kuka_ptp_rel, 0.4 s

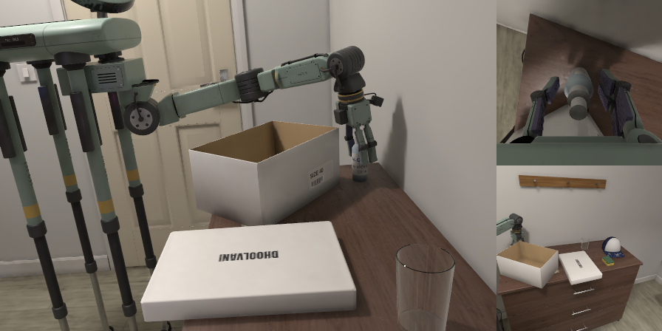R joints -8 100 84 60 -87 -97 110, 860 -233 914, 15 5 -99, 31 -95 0, 67. Torso joints 605. Camera 618 -1272 1255, -5 95 -32, 100 3 -9

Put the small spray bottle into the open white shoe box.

PTP_REL {A1 -0.11, A2 -0.11, A3 -0.15, A4 0.10, A5 -0.03, A6 0.07, A7 -0.01}
GRIP(27.1)
